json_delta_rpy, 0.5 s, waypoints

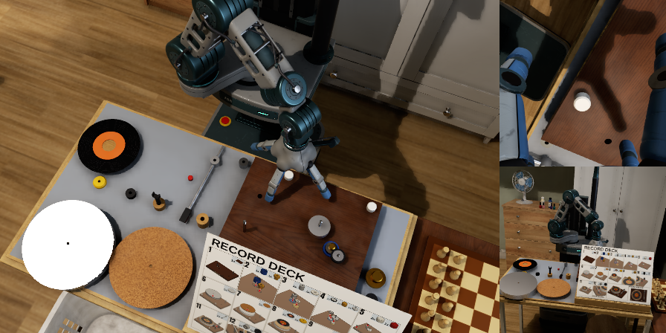R 317 232 849, 0 0 -100, 98 -22 0, 160, tips 0 -92 158, 114 0 147, 0 91 158, -114 0 146. Base. Camera 907 370 2053, -41 -18 -89, -42 91 1

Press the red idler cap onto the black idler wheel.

{"arm": {"position": {"x": -1.1, "y": -7.1, "z": 35.7}, "grip": 0.90, "thumb": {"thumb_x": 0.0, "thumb_y": 10.0, "thumb_z": -0.3}, "index": {"index_x": 11.0, "index_y": 0.0, "index_z": -9.0}, "middle": {"middle_x": 0.0, "middle_y": -9.8, "middle_z": -0.4}, "ring": {"ring_x": -10.2, "ring_y": 0.0, "ring_z": -8.7}}}
